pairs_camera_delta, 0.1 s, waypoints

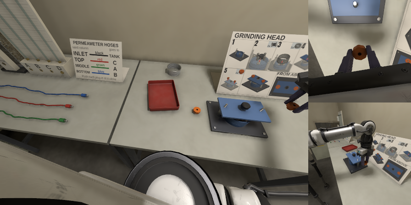R 543 13 460, -1 62 78, -8 -78 62, 32. Base. Camera 490, 0 -62 -78

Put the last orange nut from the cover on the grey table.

position x=+3 y=+49 z=+62 rotation rx=-0.1 ry=+16.8 rz=+20.7 grip=-32 | base forward=+0 left=+0 turn_left=+0.0
